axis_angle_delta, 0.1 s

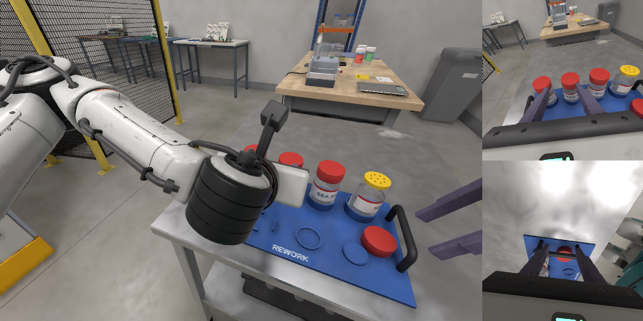R 462 -231 76, 2 41 -91, -100 5 1, 69. L 484 70 135, 87 -4 -49, -5 -100 -1, 68. Base. Camera 152 29 389, 76 27 -59, 34 -94 0

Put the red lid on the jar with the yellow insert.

right position: -0.5 2.3 1.6; rotation: -1.00 0.05 0.00 13.0
left position: 0.0 0.0 0.0
base: 0.0 0.0 0.0
